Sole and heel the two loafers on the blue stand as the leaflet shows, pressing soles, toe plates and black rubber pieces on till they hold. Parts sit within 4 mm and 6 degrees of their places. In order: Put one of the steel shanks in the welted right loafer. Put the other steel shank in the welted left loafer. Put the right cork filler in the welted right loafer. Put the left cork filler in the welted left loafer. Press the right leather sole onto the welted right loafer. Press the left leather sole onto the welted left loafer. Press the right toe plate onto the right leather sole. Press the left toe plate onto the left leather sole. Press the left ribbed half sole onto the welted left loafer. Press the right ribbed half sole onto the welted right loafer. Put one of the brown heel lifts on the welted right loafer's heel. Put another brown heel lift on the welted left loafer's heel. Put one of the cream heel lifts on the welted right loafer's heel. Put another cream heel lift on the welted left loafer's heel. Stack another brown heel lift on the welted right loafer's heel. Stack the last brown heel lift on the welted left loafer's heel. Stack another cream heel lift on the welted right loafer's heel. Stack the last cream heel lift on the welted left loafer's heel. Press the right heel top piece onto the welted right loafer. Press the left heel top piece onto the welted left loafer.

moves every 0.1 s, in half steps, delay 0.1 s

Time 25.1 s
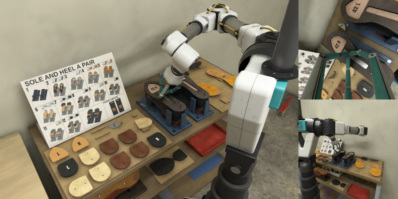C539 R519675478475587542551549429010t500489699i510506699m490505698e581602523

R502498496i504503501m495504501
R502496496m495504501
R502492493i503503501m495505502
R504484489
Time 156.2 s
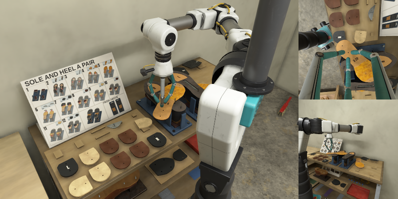C539 R517664448501600500502500600018t500482700i513508700m488507699e581597508

Rt500505500i496497500m504498500
Rt500505500i496497500m504498500
Rt500505500i496497500m504498500
Rt500505500i495498500m504498500
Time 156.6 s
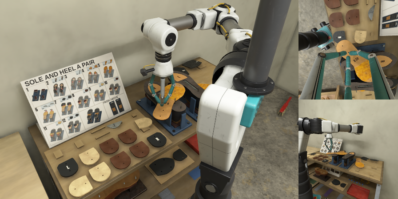C539 R517664448501600500503500600007t500489700i508504700m493504699e581597508

Rt500505500i495498500m504497500
Rt500505500i496498500m504498500
R502502496500504500500t500494500i506504500m494504500
R501508494500510500500t500488499i511507499m489507499
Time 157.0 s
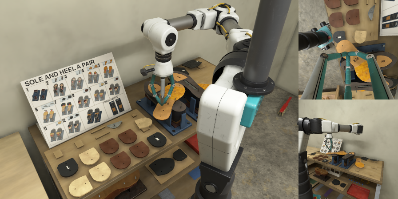C539 R517664448501600500503500600000t500493700i505503700m495503700e581597508

R501514492500516500500t500483500i515509500m484509500
R500518490500522500500t500483500i516509500m484509500
R500518490498526501500t500483500i516509500m485509500
R503518490498528501500t500483500i515509500m485509500
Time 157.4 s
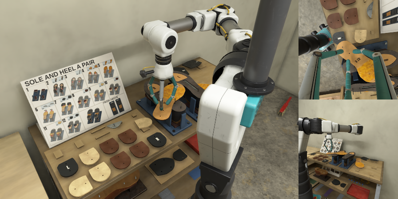C539 R517667447500600499515500599048t500469699i526515700m474515700e581599508

R503518490498528501500t500484500i515509500m485509500
R501520492500526503500t500484500i515508500m485509500
R501520492501524502500t500486500i513507500m487507500
R501518492500520500500
